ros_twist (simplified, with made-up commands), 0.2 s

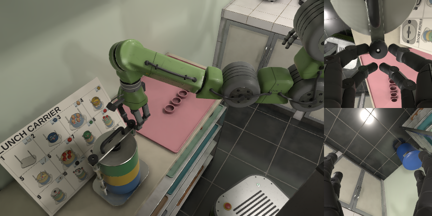R 409 -397 200, 0 0 -100, 42 91 0, 126, tips 18 -74 147, 18 74 147, -18 74 147, -18 -74 147. L 355 552 243, 0 0 -100, 97 25 0, 29, tips 19 24 146, 18 -22 146, -18 -7 147, -18 10 147. Base. Camera -149 760 859, 59 -37 -72, -53 -85 0

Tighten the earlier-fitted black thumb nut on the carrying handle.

right_twist: {linear: {x: 0.000, y: 0.000, z: 0.000}, angular: {x: 0.00, y: 0.00, z: 0.00}}
right_gripper: {position: 0.126}
right_thumb: {thumb_x: 0.000, thumb_y: 0.000, thumb_z: 0.000}
right_index: {index_x: 0.000, index_y: 0.000, index_z: 0.000}
right_middle: {middle_x: 0.000, middle_y: 0.000, middle_z: 0.000}
right_ring: {ring_x: 0.000, ring_y: 0.000, ring_z: 0.000}
left_twist: {linear: {x: 0.000, y: 0.000, z: 0.000}, angular: {x: 0.00, y: 0.00, z: 0.00}}
left_gripper: {position: 0.050}
left_thumb: {thumb_x: 0.000, thumb_y: 0.023, thumb_z: 0.003}
left_index: {index_x: 0.000, index_y: -0.035, index_z: 0.005}
left_middle: {middle_x: 0.000, middle_y: -0.068, middle_z: 0.001}
left_ring: {ring_x: 0.000, ring_y: 0.061, ring_z: 0.002}
cmd_vel: {linear: {x: 0.000, y: 0.000}, angular: {z: 0.00}}
